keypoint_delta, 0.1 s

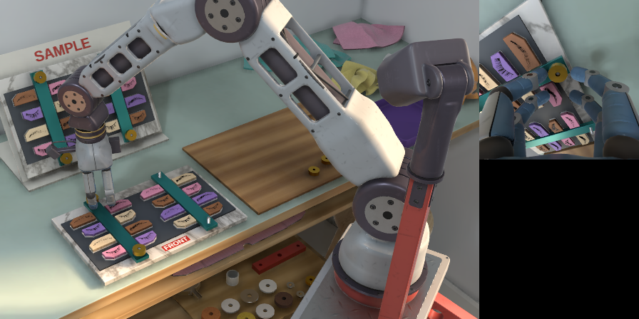R -237 1004 1237, 7 100 1, -21 0 98, 30, tips 18 -23 147, 18 23 147, -18 22 146, -18 -22 146. Base. Camera 1051, 3 59 81, 100 -5 0

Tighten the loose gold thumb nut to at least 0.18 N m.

R498500504522500516470500499t500500500i500501500m500500500r500500500 B500500500
